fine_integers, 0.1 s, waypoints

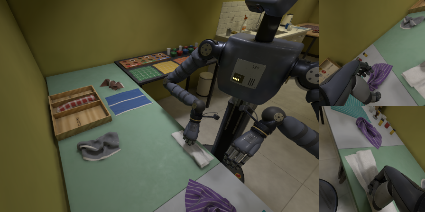R 326 -95 18, -13 -5 -99, 93 34 -14, 0, tips 21 44 80, 17 48 125, 6 44 75, -10 40 66, -22 38 60. L 403 122 177, 13 -4 -99, -96 25 -14, 60, tips 15 -9 124, 21 -84 125, 4 -84 125, -13 -85 122, -28 -87 109. Base. Camera 890 148 732, -59 -53 -61, -68 74 2
32566,-9531,1775,-17535,-25058,1716,0,2085,4421,8039,1719,4778,12453,630,4372,7461,-981,4005,6624,-2194,3844,5983,40280,12156,17744,-18616,24221,-1734,5966,1523,-936,12414,2121,-8397,12548,402,-8409,12515,-1268,-8473,12180,-2758,-8720,10950,0,0,0

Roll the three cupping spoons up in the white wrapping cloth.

32055,-10448,1751,-17590,-25133,1529,0,2113,4437,8034,1714,4762,12456,637,4353,7501,-981,4002,6638,-2170,3847,6010,40274,12113,17752,-18597,24204,-1768,5889,1529,-944,12416,2133,-8440,12544,406,-8386,12515,-1264,-8466,12184,-2714,-8638,10953,-1,-1,-5
